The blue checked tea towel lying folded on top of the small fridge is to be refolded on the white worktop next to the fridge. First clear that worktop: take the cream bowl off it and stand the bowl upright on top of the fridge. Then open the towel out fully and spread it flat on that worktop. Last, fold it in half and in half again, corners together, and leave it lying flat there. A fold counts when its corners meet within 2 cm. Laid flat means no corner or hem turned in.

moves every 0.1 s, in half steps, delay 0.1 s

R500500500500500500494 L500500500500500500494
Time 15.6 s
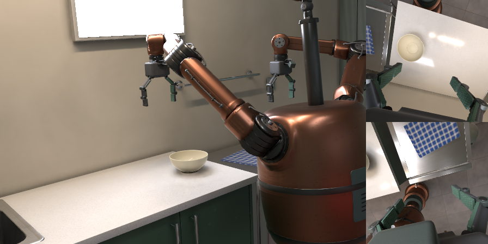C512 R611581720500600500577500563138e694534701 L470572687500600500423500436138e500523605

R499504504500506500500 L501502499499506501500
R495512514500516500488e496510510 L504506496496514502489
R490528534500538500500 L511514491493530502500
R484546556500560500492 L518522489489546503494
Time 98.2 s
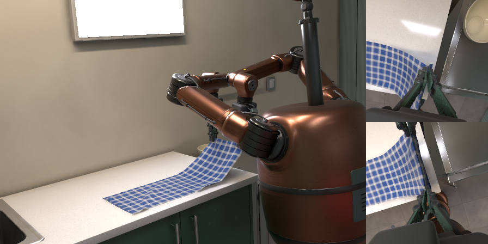C512 R556616673490598514581500559004e630536715 L528616711500600500581500559004e497552626

R512378511e542464481 L510378509500498500500e544450505
R510378512e536466481 L510376509e550452508
R512380511e530466479 L512378508500498500500e553454510
R510388509500498500500e523470481 L509388508e553460510
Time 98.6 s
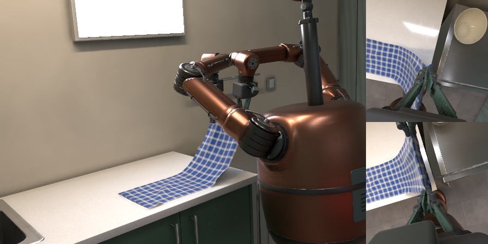C512 R558594675489598514580500560004e638530712 L530595712500600500580500560004e504543627

R509404508e516474482 L509404508500498500500e552466512
R507428507e511480485 L506428505
R504450504 L504452504
R503474503501500499500 L501474501
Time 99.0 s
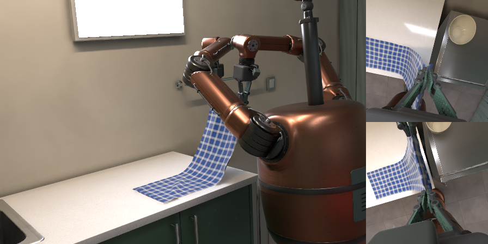C512 R559578676489598513579500561004e642525709 L531579714500600500580500560004e513536629

hold
L500498500
hold
hold
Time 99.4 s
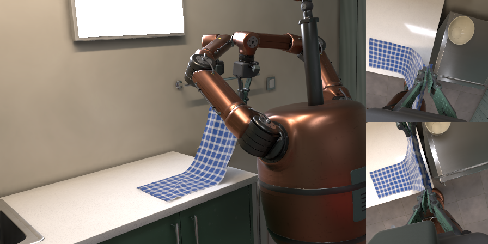C512 R559576677490598514579500561004e642524708 L531577714500600500580500561004e515535629

hold
hold
L500498500
hold
hold
L501498499
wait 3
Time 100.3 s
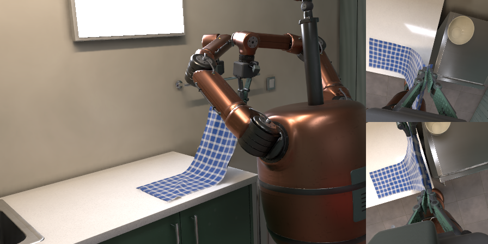C512 R559576677490598514579500561004e642524708 L531576714500600500580500561004e515535630

hold
Le496510504
Le491522510
Le485538516
Le484546521
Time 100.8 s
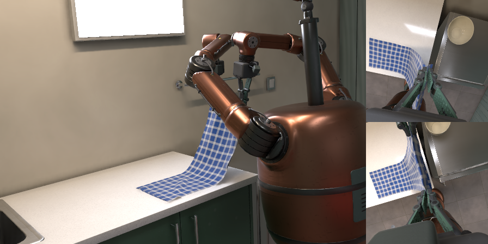C512 R559576677490598514579500561004e642525708 L531576714500600500580500561004e514537630

Le485550522
Le490550523
R496502496 L497502497
R488510489 L490510491
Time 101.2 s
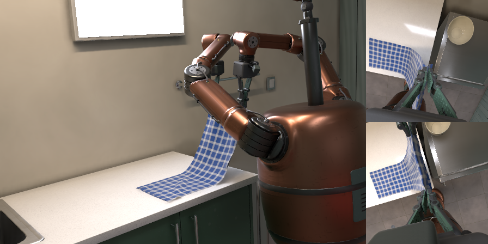C512 R559576677490598514579500561004e642524708 L531576714500600500580500560004e512545633

R475520480 L475520480e462500476
R454534464 L454534464e437492453
R435546449 L433546449e417502440
R416556437 L416554437e402522432
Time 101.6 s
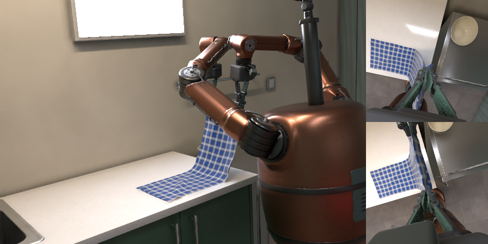C512 R555580673490598514579500561004e637524707 L527580710499600500580501560004e506547631

R406558431 L405558429e397536425
R402556427499498501500 L400554425499498499500e406532422
R403552425 L402552424
R405552427 L403550425
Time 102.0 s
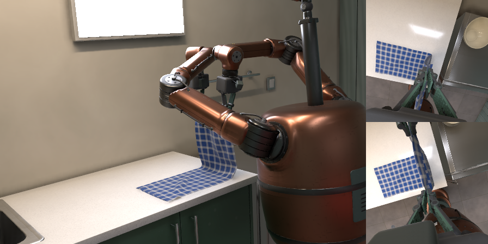C512 R539590661490599514579499561004e619525702 L510590698500600501579500561004e489551618

R408556429e396516448 L406554428
R412562433e403520446 L409560433499498499500
R415564436500498503500e408526446 L415564436
R422568440e414532449 L419568440
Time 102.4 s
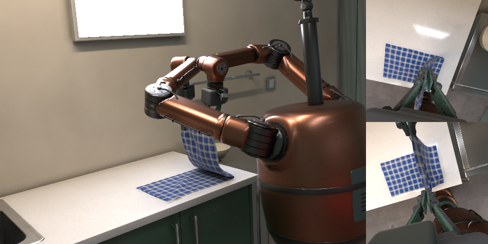C512 R523600648490599514579499561004e600527693 L494600686500600500579500561004e476558603

R424572444e418538450 L422572443
R427574447499498501500e421542450 L425574445
R431574448 L430574447500498500500
R437572451 L435572449
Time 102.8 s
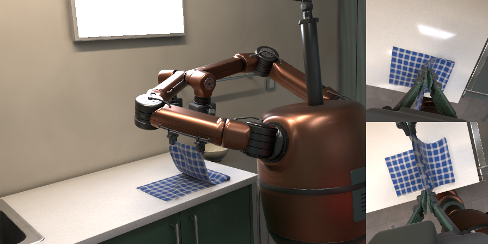C512 R509613639490599514579499562004e585534684 L481613676500600500579500562004e469565590

R441572455500498503500 L440572453
R444572457 L443572456500498503500
R447572460 L446570459e485524448
R451570461 L450568460
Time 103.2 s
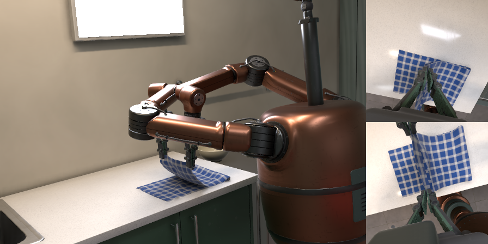C512 R499625630490599514578499563004e574542675 L470625667500600500578500562004e464571580

R454566464 L453564463500498500500
R459560468 L457560467
R463554472499498501500 L460556469
R468548476 L466548475
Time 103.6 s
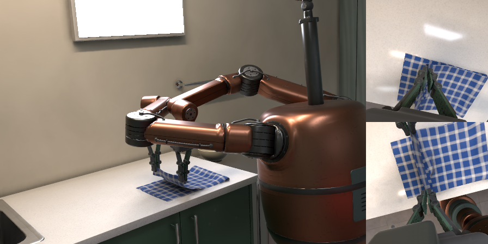C512 R491637624490599514578499563004e566551667 L462637661500600500578500563004e462575572

R474538479 L474538479e495526476
R481526485501498501500 L481526485e495530485
R490516491 L487516491e497524489
R496508496 L494508495500498500500e498514496
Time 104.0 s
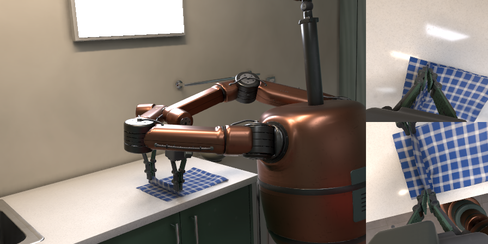C512 R487644621490599514577499563004e562558662 L457643657500600500578500563004e461580568

hold
R500500500499500501500
hold
hold
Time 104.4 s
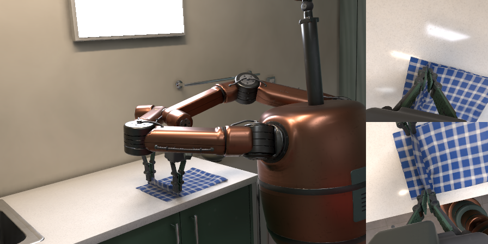C512 R486644620489598514577500564004e561558661 L456644657500600500577500564004e461582567

hold
R503498500
hold
hold
hold
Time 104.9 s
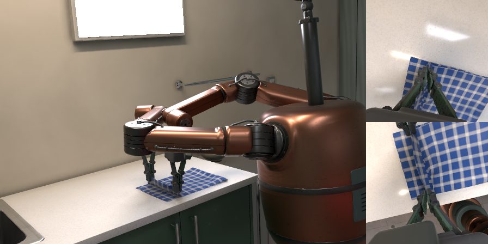C512 R486644620489599513577500564004e562558662 L456644657500600500577500564004e461582567

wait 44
R500500500500500500514 L500498500500500500514
R499500499500500500532 L499498499500500500531
R499498499 L496498499
R498496496500500500527 L494496497500498500530
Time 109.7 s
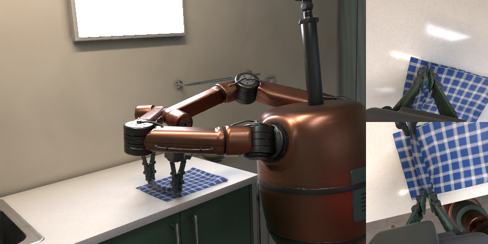C512 R486644620489599513577500564013e561558661 L456644657500600500577500563010e461582567

R497490494 L493492496
R493484493500498500511 L491484495500498500516
R490470491 L487470491
R490456491500500500503 L482454487
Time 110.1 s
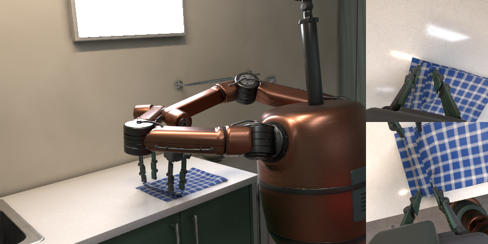C512 R485643620489599513577500564041e561558660 L455643656500600500577500564042e461581567

R500438494500500500500 L472436483
R510424504500500500503 L462424479500500500506
R532414518 L446416476
R550412532500500500503e543430542 L437412475500502500505
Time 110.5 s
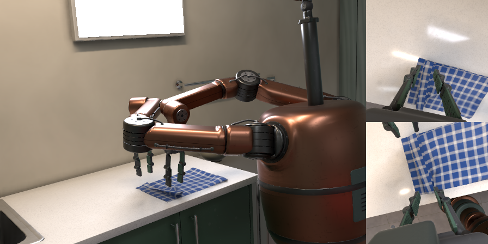C512 R484634619489599513577500564047e562554659 L450633653500600500577500564045e461577565

R566410541 L427412474
R573412545500502500500 L427412474
R570420545 L431418475
R563430541 L439428477
